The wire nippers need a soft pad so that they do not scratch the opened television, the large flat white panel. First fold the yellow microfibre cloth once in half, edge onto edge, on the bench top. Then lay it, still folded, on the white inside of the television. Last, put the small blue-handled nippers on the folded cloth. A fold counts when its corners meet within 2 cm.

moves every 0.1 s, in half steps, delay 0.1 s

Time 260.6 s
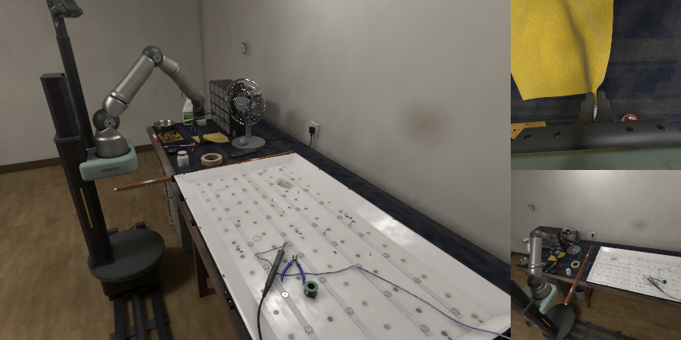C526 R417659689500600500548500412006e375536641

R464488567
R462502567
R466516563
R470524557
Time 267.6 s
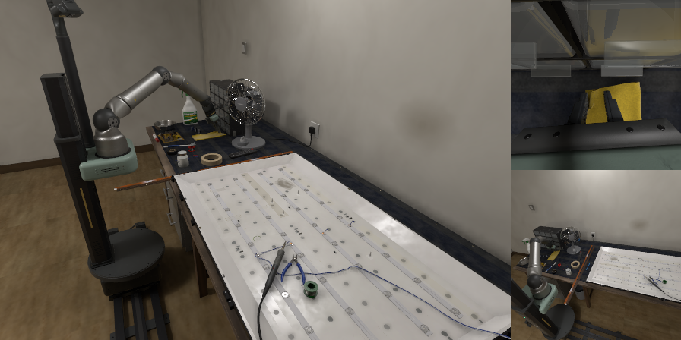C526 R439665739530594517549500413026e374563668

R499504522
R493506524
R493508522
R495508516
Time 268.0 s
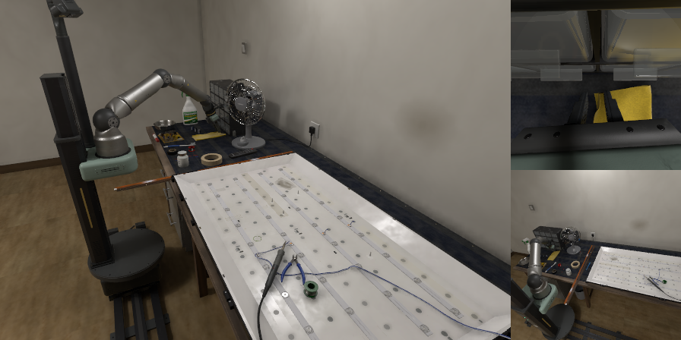C526 R438667744530594517549500413026e374567670

R496508508
hold
hold
hold
R494490496
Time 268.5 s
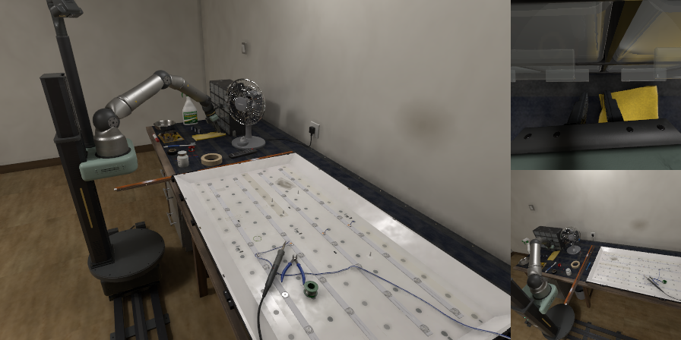C526 R438667745530594516548500413026e374569671

R486464489
R479452479500506502497
R475466473500518508500
R471484469498526512496
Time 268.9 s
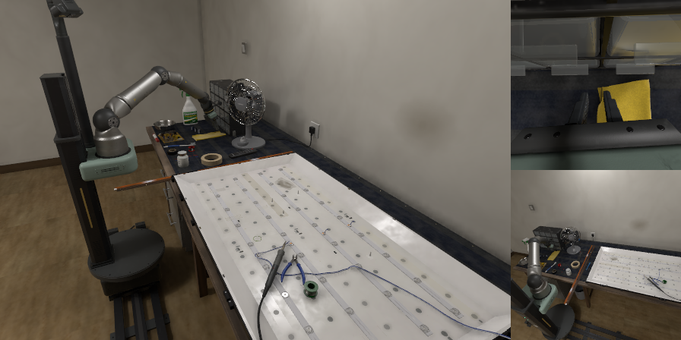C526 R435661743530594516547500412023e371562669

R469492467499530514500
R467496465499532514496
R469500465499534514500
R467500465499532514496
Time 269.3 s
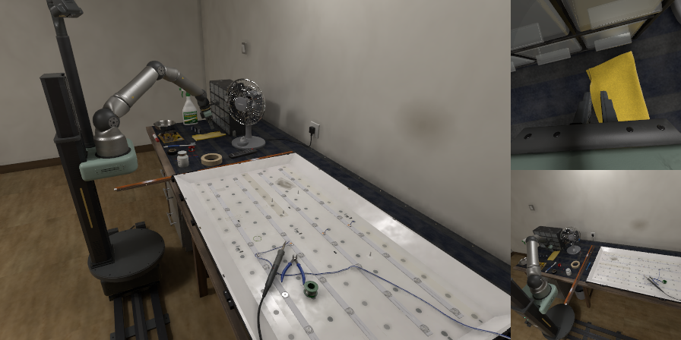C526 R428659736524597510526503404015e368556667

R467500467499532514500
R467498467497532514500
R467498465497532514500
R467500465499532514496
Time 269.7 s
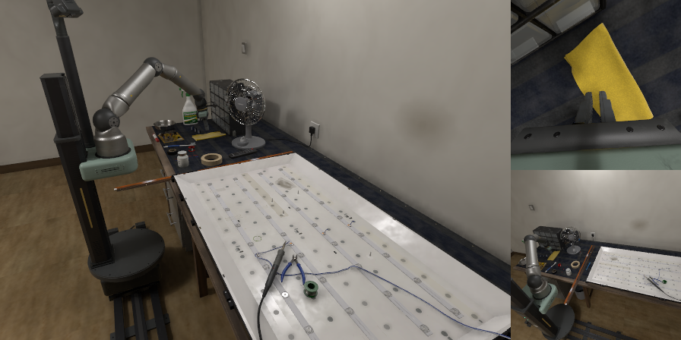C526 R421658728515599504501504400011e366551666

R469500469501532514500e503482484
R469500471499530514495
R471500471499530514500
R461506469498522510500
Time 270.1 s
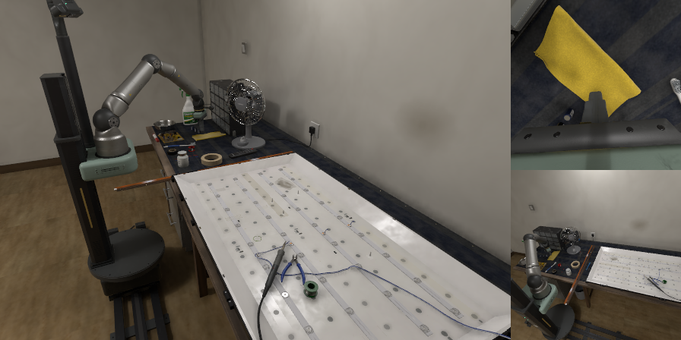C526 R415659722506600501479502402000e365547663

R451516464
R453524474500502502500
R474532493
R488532512
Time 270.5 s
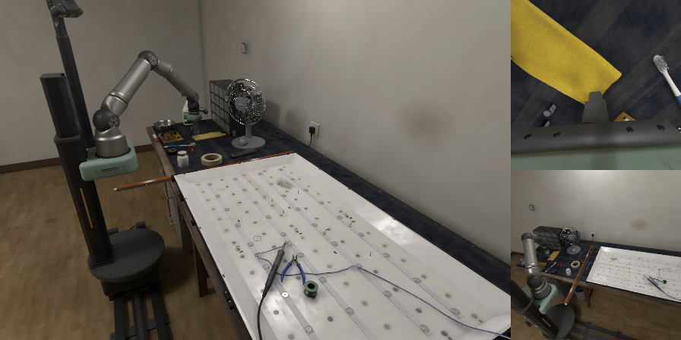C526 R404662714500600500466500406000e362543661

R487520526
R485514529
R487516522
R493514514
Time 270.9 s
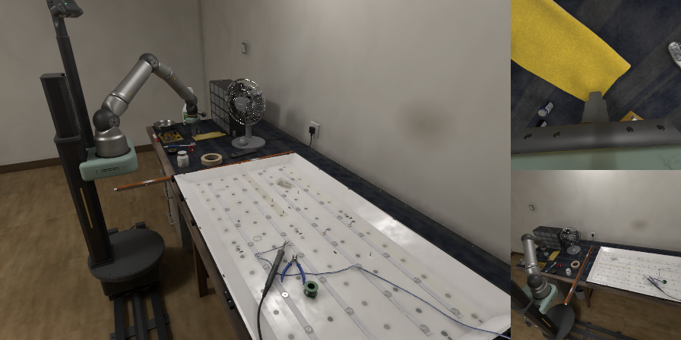C526 R401666718500600500466500406000e362547665

hold
hold
hold
R500492500500506500500
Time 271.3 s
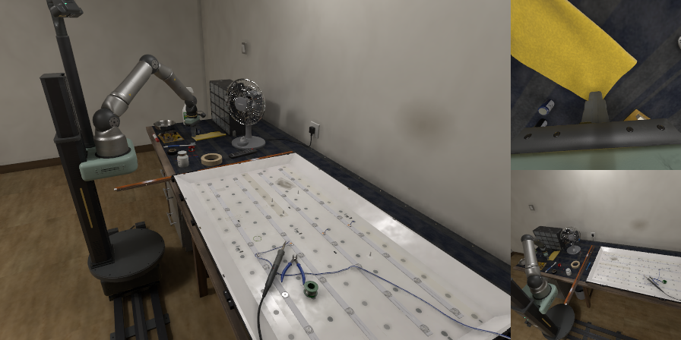C526 R400668720500600500466500406000e361549666

R502468500500516500500
R504456496500524500510
R508462490500532500500
R510472488500536500517
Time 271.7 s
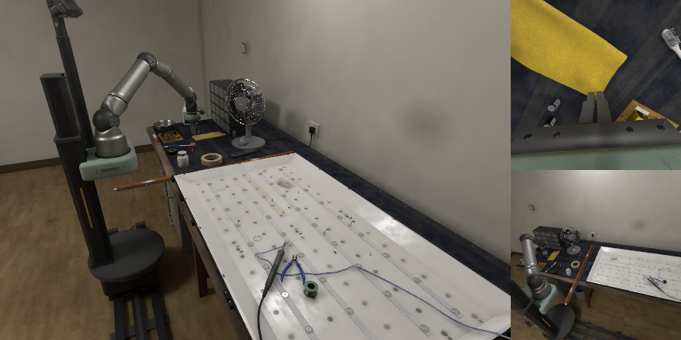C526 R401662720500600500456500410003e359546665

R511474486500536500500
R513474486500536500510
R513474486500536500500
R513476486500536500510
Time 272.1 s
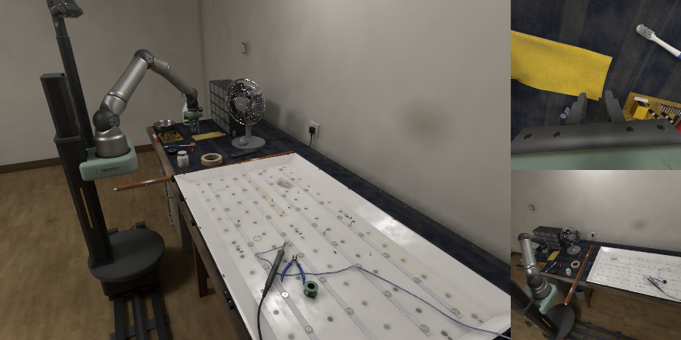C526 R403656717500600500433500426030e357542662

R513476486500534500500
R512478488500530500505
R508484490500524500500
R504490494500514500500
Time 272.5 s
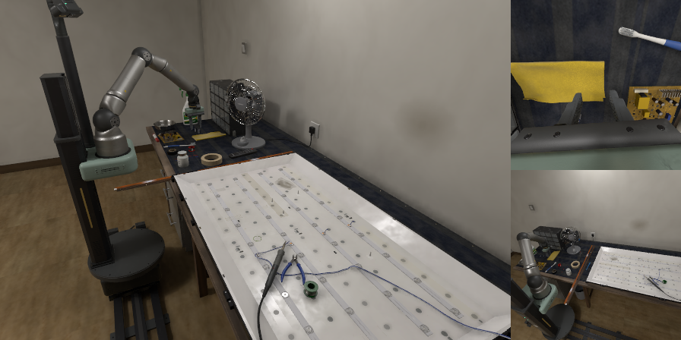C526 R406651714500600500415500448045e355539661

R502496498500506500500
hold
hold
R498522502500500498500
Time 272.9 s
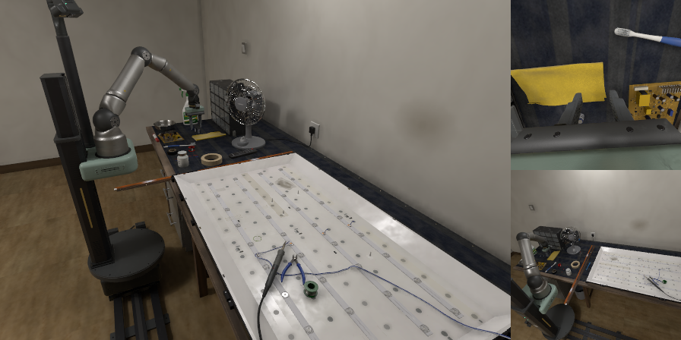C526 R406650713500600500412500452045e355539660

R494546504502500494500
R492558506504500494500
R494556506504500494500
R496550504
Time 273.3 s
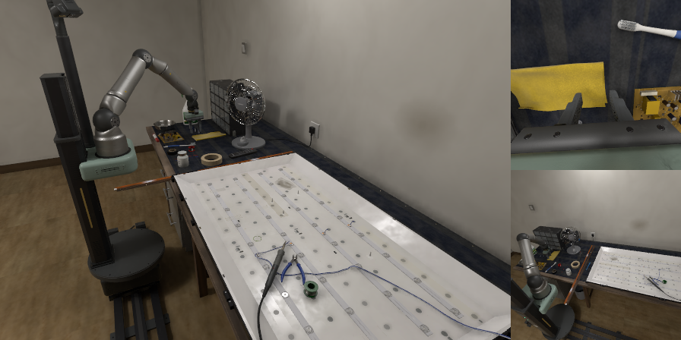C526 R405659714503600502412504452045e355542663

R496542502502500498500
R498532500
R500522500500500500491
R504512502
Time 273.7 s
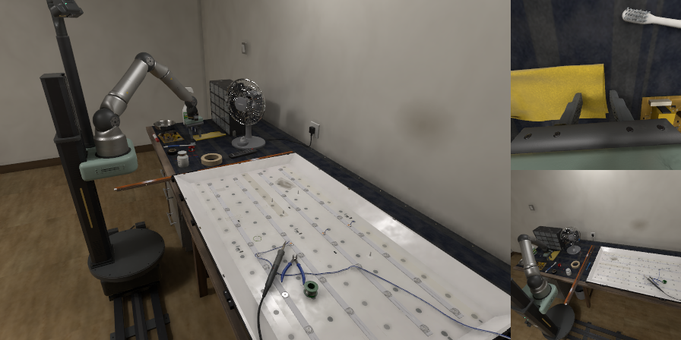C526 R405668715505600503413506452044e356546667

R510506506502500498489
R512506508
R512504508500500498490
R514504507
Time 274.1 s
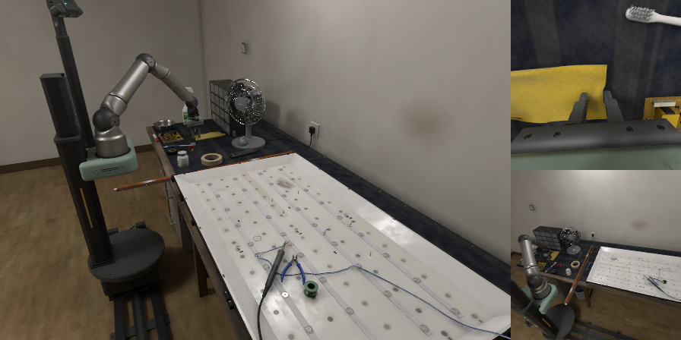C526 R406668715505600503413505452026e357547667

R512504506500500500492
R510506504
R508506504500500500495
R508504504
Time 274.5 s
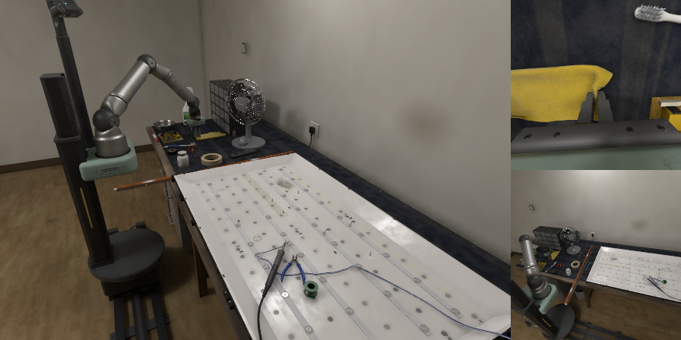C526 R408668716505600503413506452004e358549668

R504502502
hold
R502498500
R502484500498500502500
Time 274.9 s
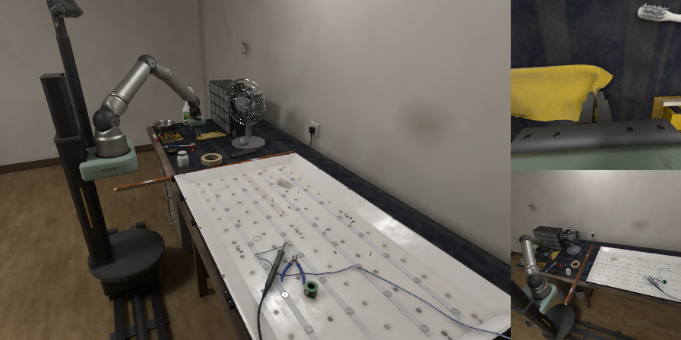C526 R409668717505600503413506452004e358549668

R504470502498500506500
R504462502496500506500
R504464502496500506500
R502478502
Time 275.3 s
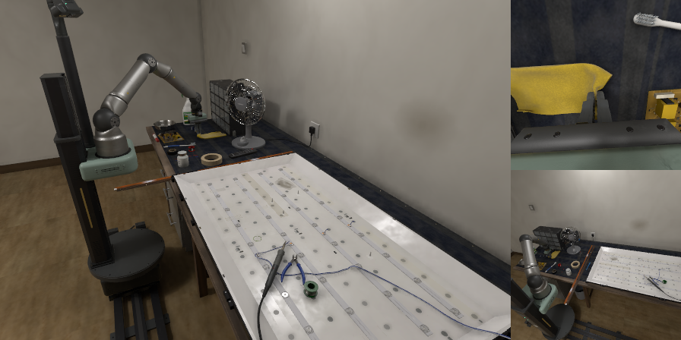C526 R410662717501600501412501452004e359547666

hold
hold
R504474504
R508446506
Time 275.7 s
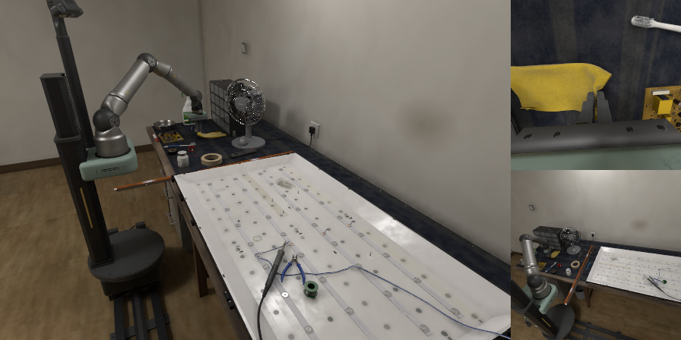C526 R410660717500600500412500452004e359547666

R508428504
R506422502
R500414500
R494410498
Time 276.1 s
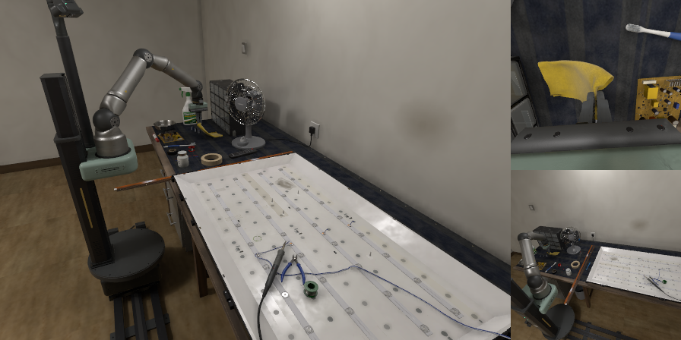C526 R411643718500600500412500452004e357541662

R492410496
R492414496
R494430496
R496450496
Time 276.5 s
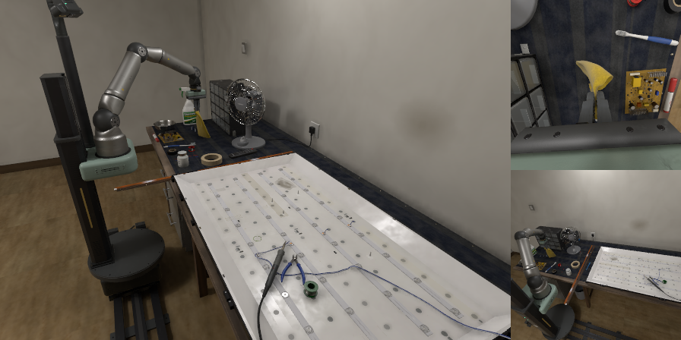C526 R410623717500600500412501452004e352533656

R498476498
R500492500
hold
R500502500
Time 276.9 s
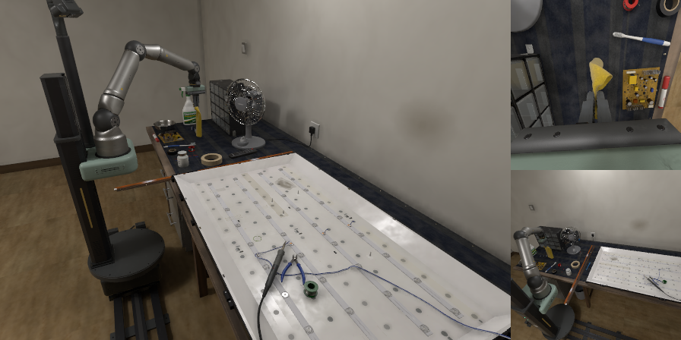C526 R409618717500600500412500452004e351531654

hold
hold
hold
hold
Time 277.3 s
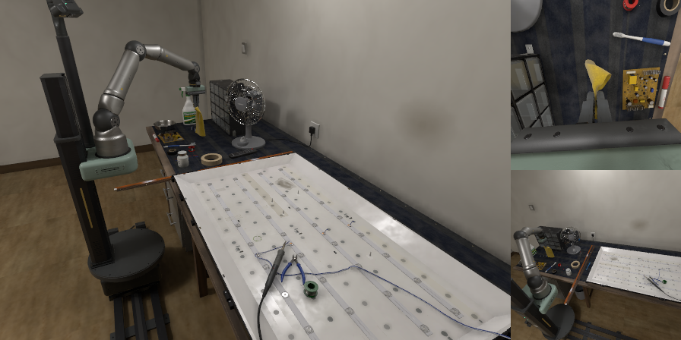C526 R409619717500600500412500452004e351531654

hold
hold
hold
R500498500
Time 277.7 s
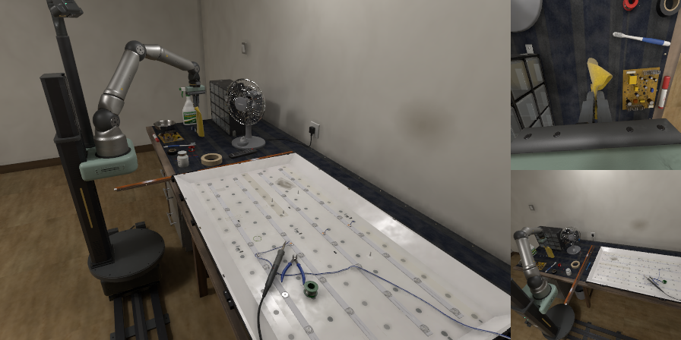C526 R409619717500600500412500452004e351531654

R500490500e504490498
R500474500e504474498
R500458500e502462500
R500450500e500458500
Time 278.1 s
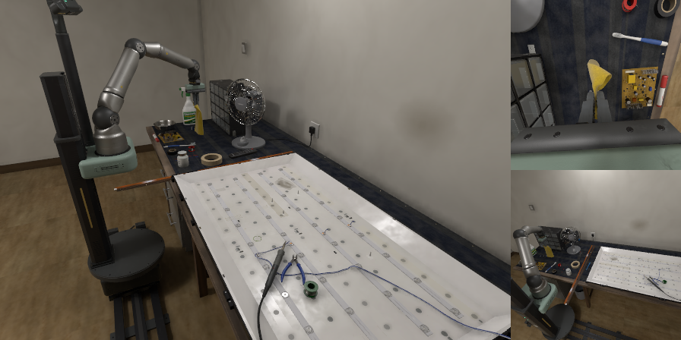C526 R409616717500600500412500452004e351529653

R500454500e500458500
R500456500e500460500
R500462500e500462500
R500464500e500462502
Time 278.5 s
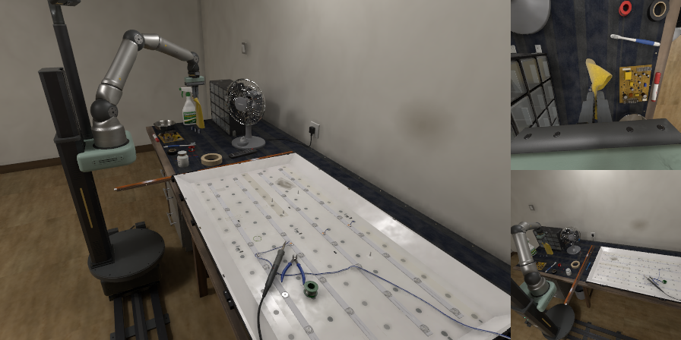C526 R409604717500600500412500452004e351519653

R500468500e502462504
R500480500e502472504
hold
hold
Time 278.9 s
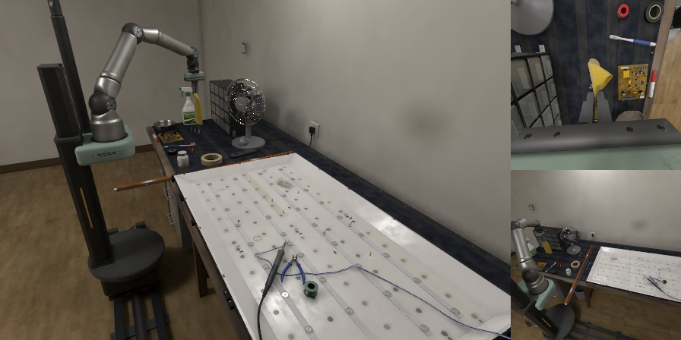C526 R409599717500600500412500452004e351512653

hold
hold
hold
hold
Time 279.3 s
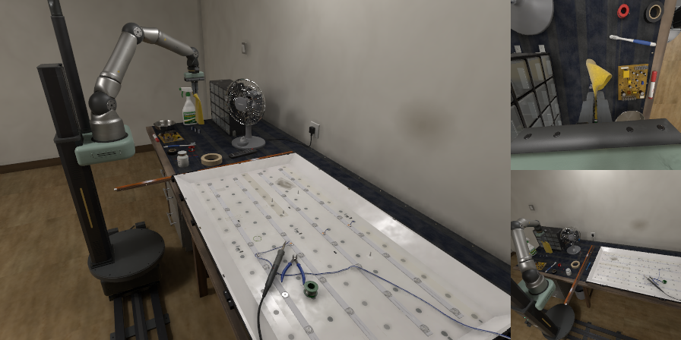C526 R409599717500600500412500452004e351512653

hold
hold
B500496500
B500489500
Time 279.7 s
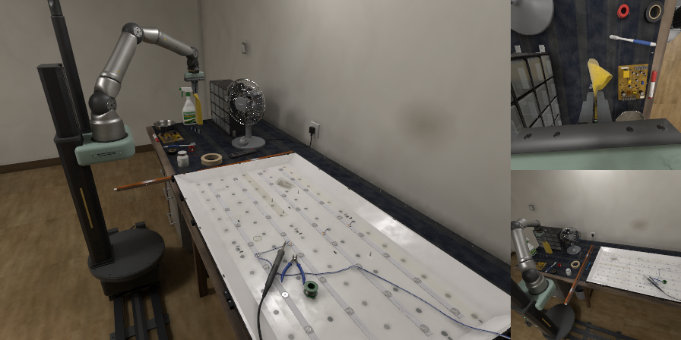C526 R409599717500600500412500452004e351512653

B500482500
B500475500
B500469500
B500464500
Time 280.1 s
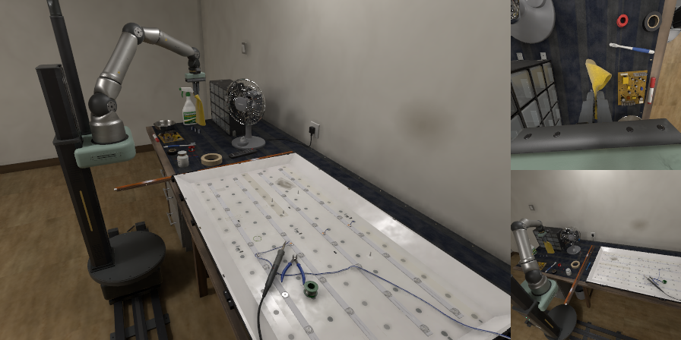C526 R413599709500600500412500452004e354512647

B500458500
B500453500
B500448500
B500444500
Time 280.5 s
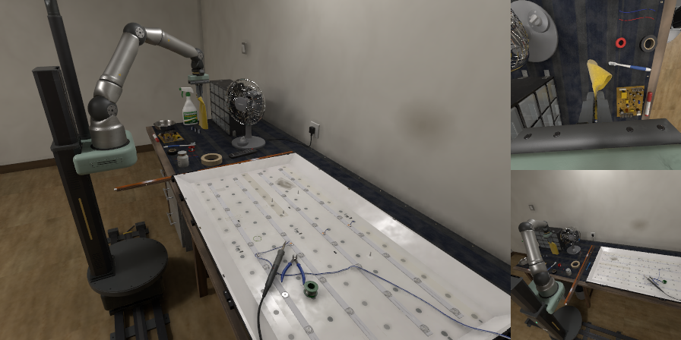C526 R421599691500600500412500452004e362512630

B501440500
B501437499
B500434499
B500431500
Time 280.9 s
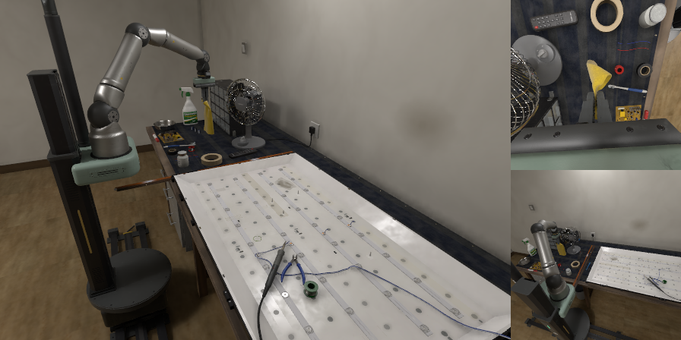C526 R433599666500600500412500452004e373512606

B500430500
B500429500
B500430500
B500430500
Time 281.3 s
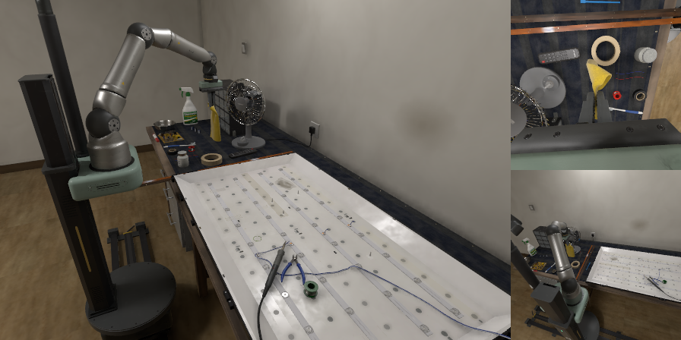C526 R446599638500600500412500452004e386512578

B501431500
B501432500
B500434500
B500437500
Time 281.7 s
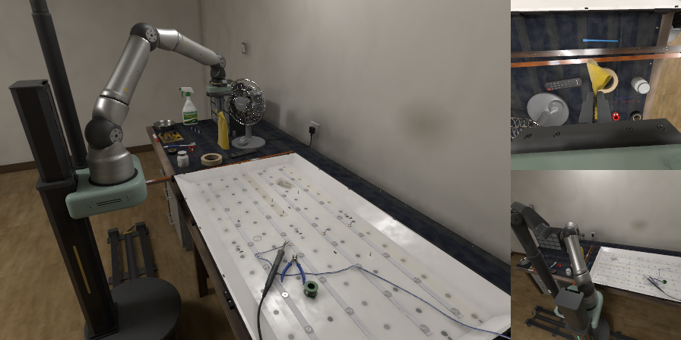C526 R459599610500600500412500452004e399512550

B500440500
B500445499
B500449499
B500454500
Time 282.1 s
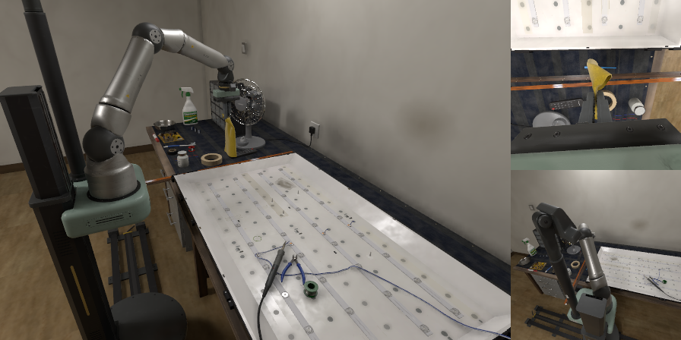C526 R470598586500600500412500452004e410512525

B501459500
B501465500
B500471500
B500477500
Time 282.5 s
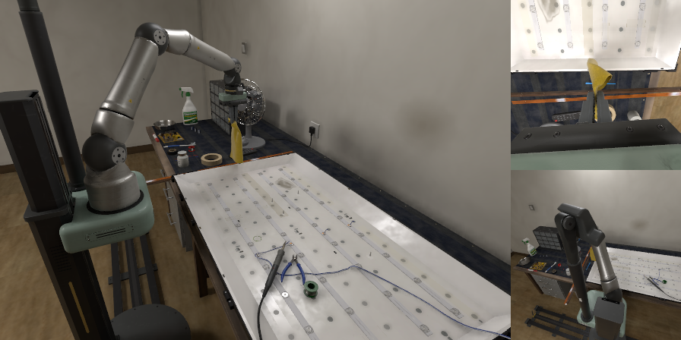C526 R477599570500600500412500452004e418512508

B500483500
B500490500
hold
hold
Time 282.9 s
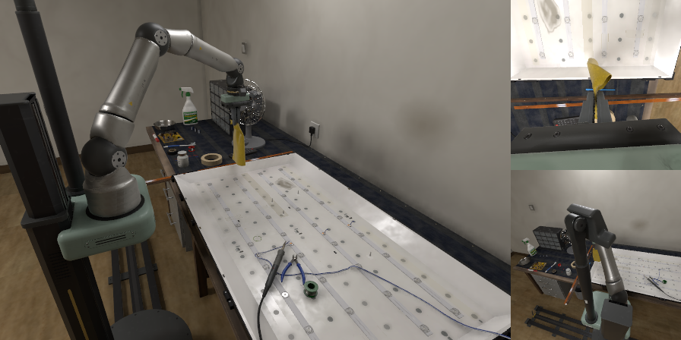C526 R480598564500600500412500452004e422512501

hold
hold
hold
hold
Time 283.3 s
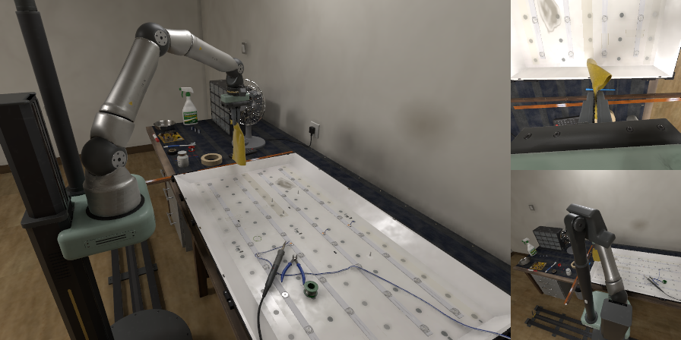C526 R479599565500600500412500452004e421512501

hold
hold
hold
hold
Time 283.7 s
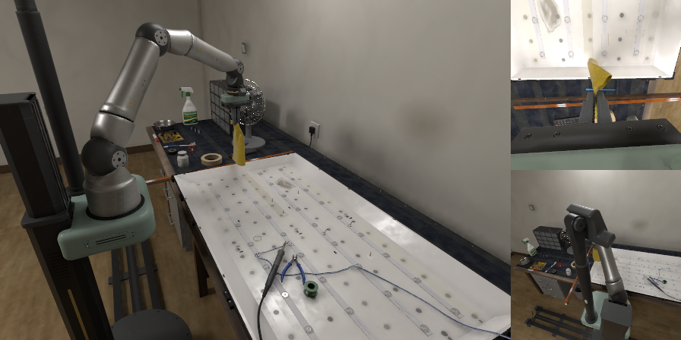C526 R479599565500600500412500452004e421512501

hold
hold
hold
hold
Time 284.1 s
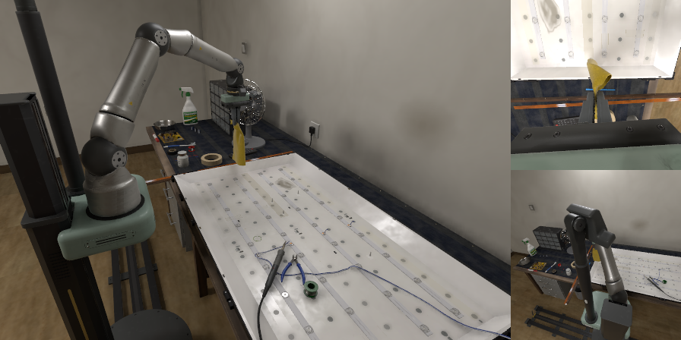C526 R479599565500600500412500452004e421512501

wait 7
R508502498
R520504497
R538506495500502500500
R552510492
R566514487500504500500
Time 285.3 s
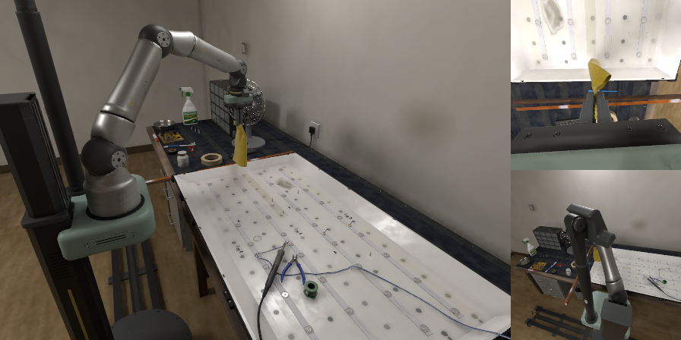C526 R484599564500600500412500452004e424513502

R577516485
R585516485500504500500
R589516484500504500500
R587516485502504500500
